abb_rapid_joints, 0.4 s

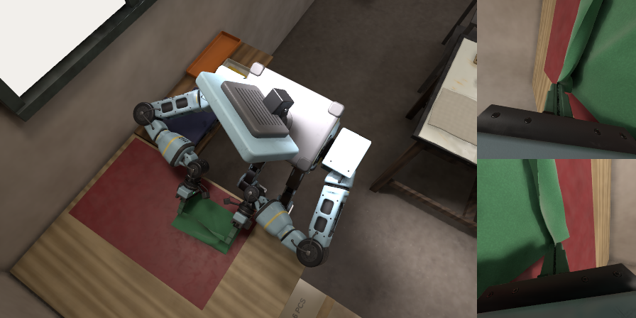R joints 92 55 -93 135 13 -79 -1, 480 -206 29, 74 2 -67, 67 2 74, 2. L joints 96 17 -108 122 -6 -107 16, 475 34 48, 93 2 -37, -37 -1 -93, 2. Torso joints 384. Base. Camera 684 222 1364, -36 -24 -90, -55 83 0
T_ROB_R: MoveAbsJ [91.9,55.2,-93.1,135.4,13.3,-78.9,-1.5], vmax, fine, tool0;
T_ROB_R: g_MoveTo 1.7;
T_ROB_L: MoveAbsJ [96.1,16.9,-107.7,122.2,-5.7,-107.4,15.9], vmax, fine, tool0;
T_ROB_L: g_MoveTo 1.8;
Set_torso [384.2];
Set_base [0.0,0.0,0.0];

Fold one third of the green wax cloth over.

T_ROB_R: MoveAbsJ [94.6,54.8,-90.9,134.1,17.9,-78.5,-3.7], vmax, fine, tool0;
T_ROB_R: g_MoveTo 0.8;
T_ROB_L: MoveAbsJ [98.8,17.0,-109.2,118.8,-10.4,-105.3,16.8], vmax, fine, tool0;
T_ROB_L: g_MoveTo 0.5;
Set_base [0.1,0.0,0.0];
